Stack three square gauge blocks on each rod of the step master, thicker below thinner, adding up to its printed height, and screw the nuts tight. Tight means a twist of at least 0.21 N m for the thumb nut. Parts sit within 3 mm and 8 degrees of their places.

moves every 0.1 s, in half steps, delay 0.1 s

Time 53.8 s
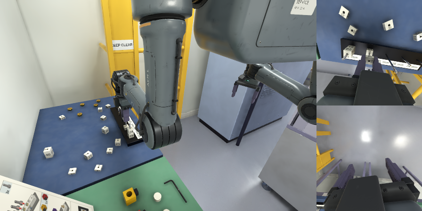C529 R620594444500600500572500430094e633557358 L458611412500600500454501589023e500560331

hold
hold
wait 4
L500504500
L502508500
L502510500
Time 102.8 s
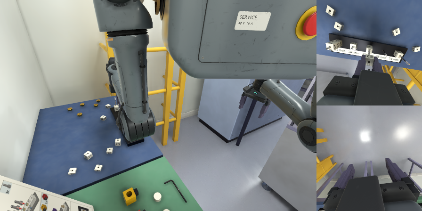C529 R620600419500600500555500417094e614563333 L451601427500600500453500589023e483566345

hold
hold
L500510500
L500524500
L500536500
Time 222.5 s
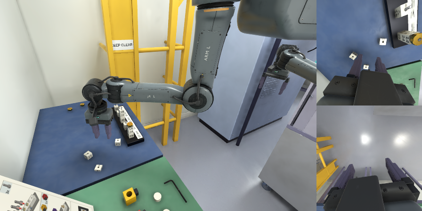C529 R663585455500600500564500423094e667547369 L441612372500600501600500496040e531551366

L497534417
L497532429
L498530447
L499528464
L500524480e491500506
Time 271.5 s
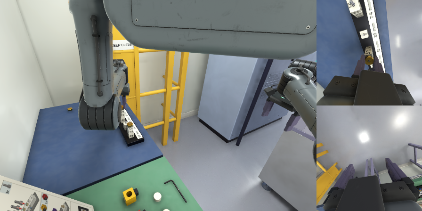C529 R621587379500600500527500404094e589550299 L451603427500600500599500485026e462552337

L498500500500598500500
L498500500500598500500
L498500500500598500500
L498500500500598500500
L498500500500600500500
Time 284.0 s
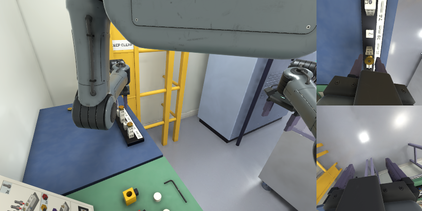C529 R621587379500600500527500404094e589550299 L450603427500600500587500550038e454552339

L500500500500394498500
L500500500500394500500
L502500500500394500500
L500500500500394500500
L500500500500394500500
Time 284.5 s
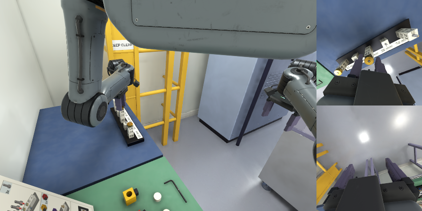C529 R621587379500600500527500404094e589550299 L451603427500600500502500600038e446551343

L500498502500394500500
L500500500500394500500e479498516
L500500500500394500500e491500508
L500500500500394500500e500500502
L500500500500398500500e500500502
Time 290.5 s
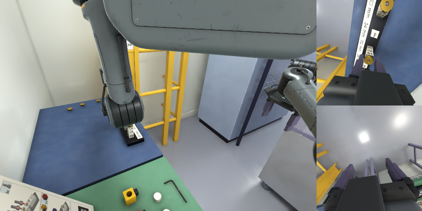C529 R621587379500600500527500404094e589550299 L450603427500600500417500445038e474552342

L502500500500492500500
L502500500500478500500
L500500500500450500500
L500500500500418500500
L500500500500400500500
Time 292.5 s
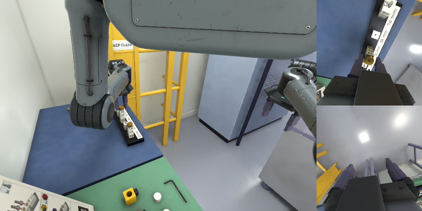C529 R621587379500600500527500404094e589550299 L451603427500600500568500574038e451552340

L500500500500394500500
L500500500500394500500
L500500500500394500500
L500500502500394500500
L500498502500394500500
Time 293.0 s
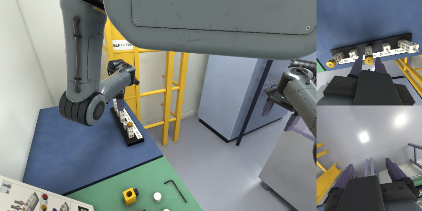C529 R621587379500600500527500404094e589550299 L451603427500600500471500596038e444551345

L500500500500394498500e491498508
L500500500500394500500e502500500
L502500498500394500500e500500500
L498500500500410500500e496498503
L498500500500438500500e502500500
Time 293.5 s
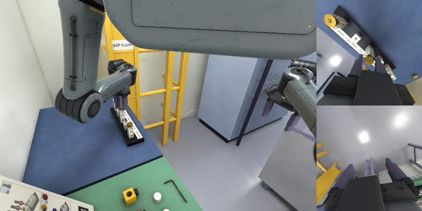C529 R621587379500600500527500404094e589550299 L451603427500600500404500526038e442551347

L500500500500466500500
L502500500
L500500500500498500500
hold
L500500500
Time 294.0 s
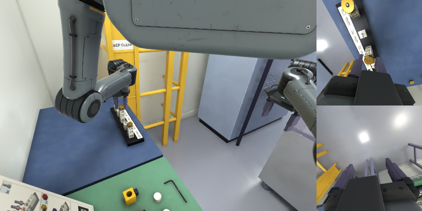C529 R621587379500600500527500404094e589550299 L451603427500600500400500504038e442551347

L500500500500500500462
hold
hold
hold
hold
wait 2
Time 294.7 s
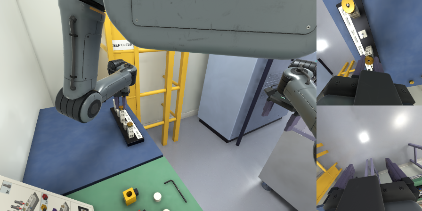C529 R621587379500600500527500404094e589550299 L451603427500600500400500504026e442551347

hold
L498500500500510500500
L498500500500524500500
L498500500500548500500
L498500500500580500500
L498500500500602500500
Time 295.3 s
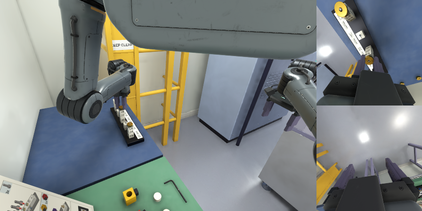C529 R621587379500600500527500404094e589550299 L451603427500600500405500532026e445551345

L498500500500608500500
L498500500500606500500
L498500500500606500500
L498500500500606500500
L498500500500606500500
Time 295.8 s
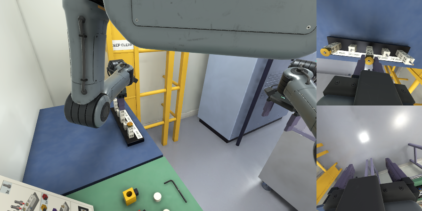C529 R621587379500600500527500404094e589550299 L451603427500600500479500598026e453552340

L498500500500606500500
L498500500500606500500
L498500500500606500500
L498500500500606500500
L498500500500606500500
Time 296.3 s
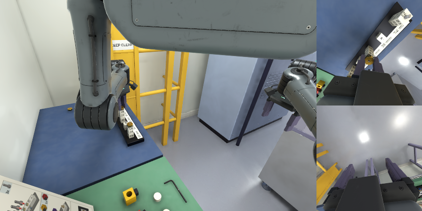C529 R621587379500600500527500404094e589550299 L451604427500600500573500568026e460552337

L498500500500608500500
L498500500500606500500
L498500500500606500500
L498500500500606500500
L498500500500606500500
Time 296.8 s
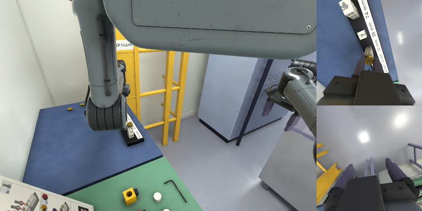C529 R621587379500600500527500404094e589550299 L451604427500600500596500472026e467552338

L498500500500606500500
L498500500500606500500
L498500500500606500500
L498500500500606500500
L498500500500606500500
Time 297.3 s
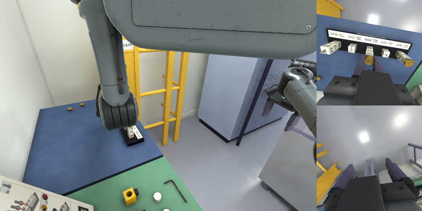C529 R621587379500600500527500404094e589550299 L451604427500600500525500403026e473552341

L498500500500606500500e510500510
L498500500500606500500e500500502
L498500500500606500500e498500500
L498500500500590500500
L498500500500562500500e498502502
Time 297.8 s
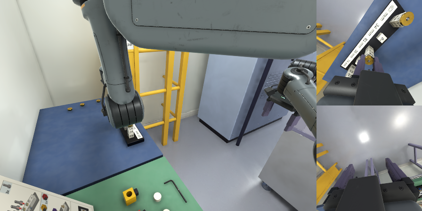C529 R621587379500600500527500404094e589550299 L451604427500600500431500427026e475552343

L498500500500534500500
hold
L498500500500502500500
hold
hold
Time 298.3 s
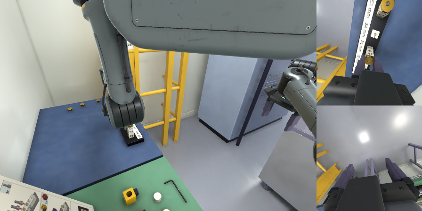C529 R621587379500600500527500404094e589550299 L451604427500600500416500445026e475552342

L498500500500500500512
hold
hold
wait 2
L502500502500498500500
L502500500500490500500
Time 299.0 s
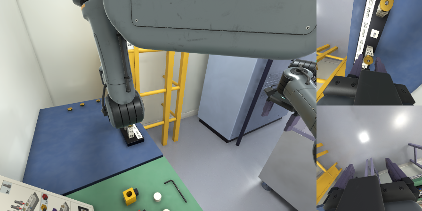C529 R621587379500600500527500404094e589550299 L450604427500600500417500445038e475552342

L500500500500476500500
L500500500500450500500
L500500500500420500500
L500500500500400500500
L500500500500394500500
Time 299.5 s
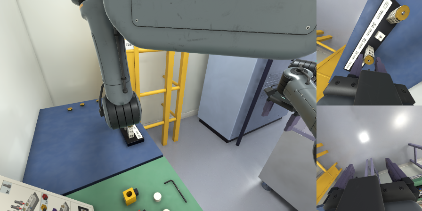C529 R621587379500600500527500404094e589550299 L451604427500600500452500412038e471552340

L500500500500394500500
L500500500500394500500
L500500500500394500500
L500500500500394500500
L500500500500396500500
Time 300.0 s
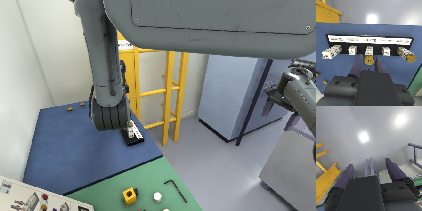C529 R621587379500600500527500404094e589550299 L451604427500600500551500414038e465552337

L500500500500396500500
L500500500498394500500
L500500500498394500500
L500500500500394500500
L500500500500394500500
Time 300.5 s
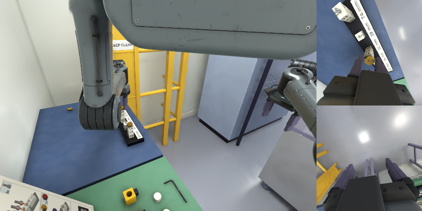C529 R621587379500600500527500404094e589550299 L450604427500600500600500499038e458552338

L500500500500394500500
L500500500500394500500e470498512
L500500500500394500500
L500500500500394500500
L500500500500394500500
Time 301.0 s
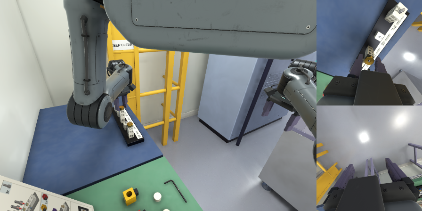C529 R621587379500600500527500404094e589550299 L450604427500600500552500586038e450552341

L500500500500396500500
L500500502500412500500
L500500502500440500500
L500500500500466500500
hold
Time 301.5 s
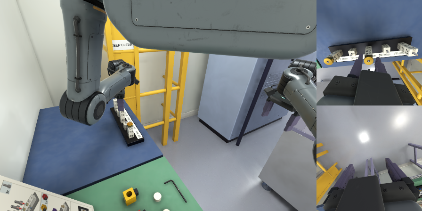C529 R621587379500600500527500404094e589550299 L450604427500600500476500597038e446551345

hold
hold
L500500500500500500462
hold
hold
hold
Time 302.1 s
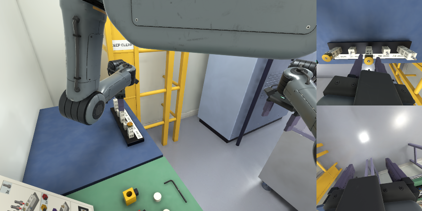C529 R621587379500600500527500404094e589550299 L450604427500600500473500596031e445551345

hold
hold
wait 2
L500500500500508500500
L500500500500524500500
L500500500500548500500
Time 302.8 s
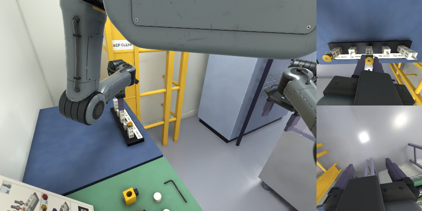C529 R621587379500600500527500404094e589550299 L451604427500600500478500598026e446552344

L500500500500578500500
L500500500500594500500
L500500500500598500500
L500500500500600500500
L500500500500600500500
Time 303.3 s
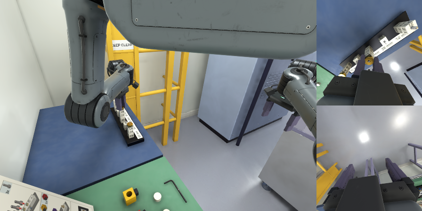C529 R621587379500600500527500404094e589550299 L451604427500600500555500584026e453552340

L500500500500600500500
L500500500500600500500
L500500500500600500500
L498500500500600500500
L498500500500600500500
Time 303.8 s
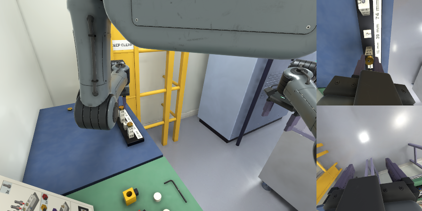C529 R621587379500600500527500404094e589550299 L451604427500600500600500501026e460552337

L498500500500600500500
L498500500500600500500e516500501
L498500500500600500500
L498500500500600500500
L498498500500600500500
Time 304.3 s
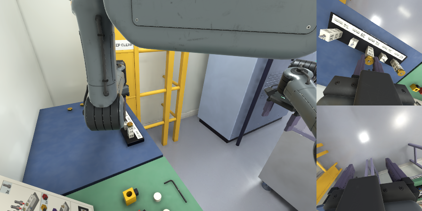C529 R621587379500600500527500404094e589550299 L451604427500600500557500418026e465552337

L498498500500600500500
L498498500500600500500
L498498500500600500500
L498498500500600500500
L498498500500588500500
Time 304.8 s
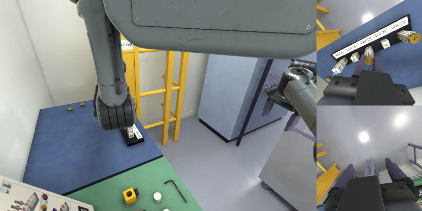C529 R621587379500600500527500404094e589550299 L451604427500600500466500406026e471552340

L498498500500562500500
L500498500500536500500
L500500500500516500500
hold
hold
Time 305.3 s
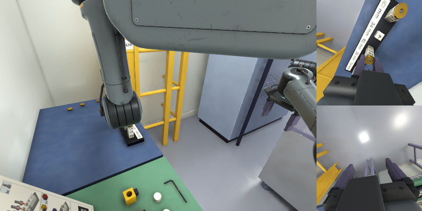C529 R621587379500600500527500404094e589550299 L450604427500600500432500427027e473552341

L500500498500502500515
hold
hold
hold
hold
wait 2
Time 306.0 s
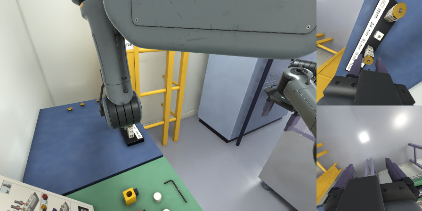C529 R621587379500600500527500404094e589550299 L450604427500600500432500427042e473552341

hold
L500500500500492500500
L500500502500478500500
L500500500500452500500
L500500500500424500500
L500498500500408500500
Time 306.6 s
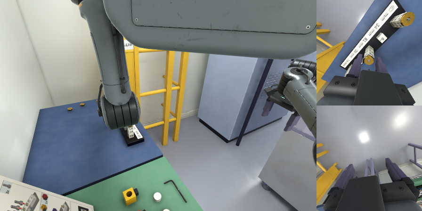C529 R621587379500600500527500404094e589550299 L451604427500600500462500407042e471552340

L500500500500402500500
L500500500500400500500
L500500500500402500500
L500500500500402500500
L500500500500402500500
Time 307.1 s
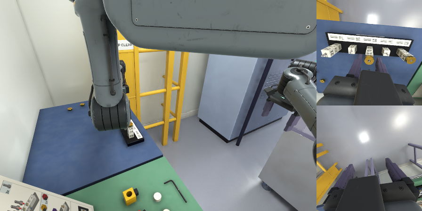C529 R621587379500600500527500404094e589550299 L451604427500600500554500416042e466552337

L500500500500416500500
L500500500500442500500
L500494500500468500500
L500482500e486502503
L493470503500492500500
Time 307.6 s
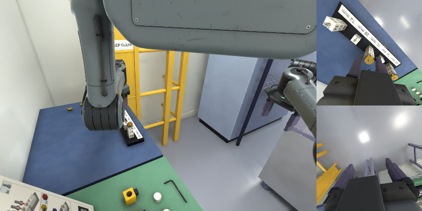C529 R621587379500600500527500404094e589550299 L451602427500600500587500451042e462552337

L477462508500480500500
L458464516500470500500
L439476524500468500500
L428488528498468500500
L426494530498466500500
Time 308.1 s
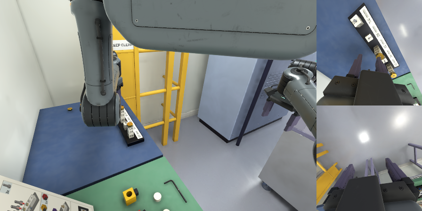C529 R621587379500600500527500404094e589550299 L437594432500600500597500475042e458553345

L424498530500466500500
L424500529500466500500
L426502526500466500500
L424500529500466502500e462492546
L424500529500466502500e452490546
